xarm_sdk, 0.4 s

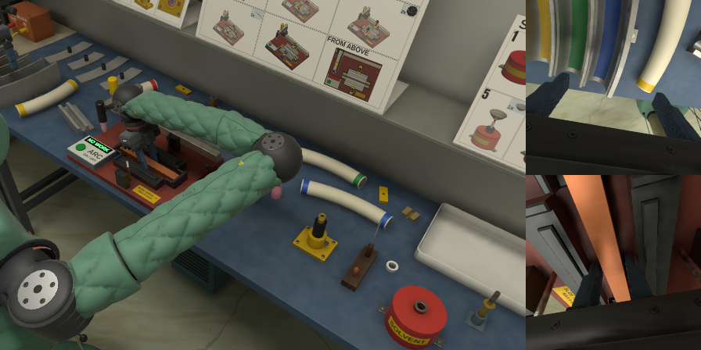R 567 41 38, 2 -26 -97, 100 5 0, 31. L 507 652 167, 0 0 -100, 0 -100 0, 110. Camera -112 -808 992, 62 40 -68, 60 -79 8
right.set_servo_cartesian([566.9, 41.2, 38.3, 179.7, 15.2, 92.9])
right.set_gripper_position(238)
left.set_servo_cartesian([506.6, 651.5, 166.7, 179.9, 0.1, 0.0])
left.set_gripper_position(850)

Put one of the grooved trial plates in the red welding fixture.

right.set_servo_cartesian([566.4, 41.1, 51.3, 179.8, 15.2, 92.9])
left.set_servo_cartesian([507.1, 651.5, 166.6, 180.0, 0.1, 0.0])
